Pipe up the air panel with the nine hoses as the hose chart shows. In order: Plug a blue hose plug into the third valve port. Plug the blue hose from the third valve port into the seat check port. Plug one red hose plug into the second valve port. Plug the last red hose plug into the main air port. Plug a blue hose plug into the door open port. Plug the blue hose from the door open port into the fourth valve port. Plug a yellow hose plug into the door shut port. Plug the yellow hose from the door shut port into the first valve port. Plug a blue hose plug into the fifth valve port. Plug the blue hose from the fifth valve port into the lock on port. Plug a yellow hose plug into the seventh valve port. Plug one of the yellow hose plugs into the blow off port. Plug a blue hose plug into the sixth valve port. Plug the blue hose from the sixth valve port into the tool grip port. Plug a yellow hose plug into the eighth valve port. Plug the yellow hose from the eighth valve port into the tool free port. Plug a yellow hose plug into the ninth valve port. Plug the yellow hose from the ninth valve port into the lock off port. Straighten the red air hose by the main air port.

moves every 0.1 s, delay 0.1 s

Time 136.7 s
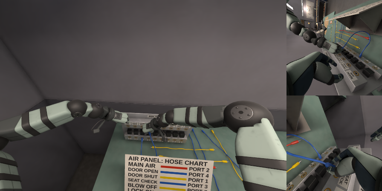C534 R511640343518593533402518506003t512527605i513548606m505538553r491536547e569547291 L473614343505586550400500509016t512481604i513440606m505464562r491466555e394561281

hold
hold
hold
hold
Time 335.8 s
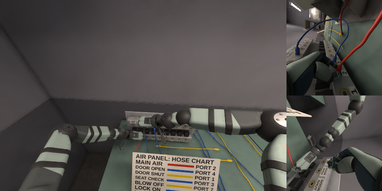C534 R501618339490588547402484508000t512537604i520542605m506543605r492536547e588549285 L496673352517587546402514510003t511473604i514453606m506462552r491464547e421588302

Lt501480492
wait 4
Lt502480493i503521490
hold
hold
Lt503479492
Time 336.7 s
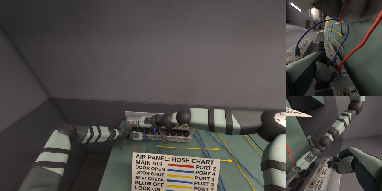C534 R501618339490588547402484508000t512537604i520542605m506543605r492536547e588549285 L496673352517587547402514510003t511473604i514453606m506462552r491464547e420588302

hold
hold
hold
hold
hold
Lt504479492i503521490
hold
hold
hold
hold
hold
hold
hold
Lt505479492
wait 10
Lt506479492
hold
hold
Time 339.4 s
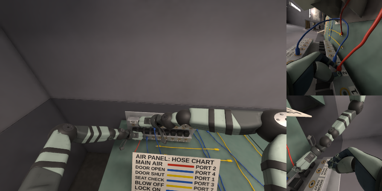C534 R501618339490588547402484508000t512537604i520542605m506543605r492536547e587549285 L496673352517587547402514510003t512473604i514453606m506462552r491464547e420588302

hold
hold
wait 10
L500498498500500500500
hold
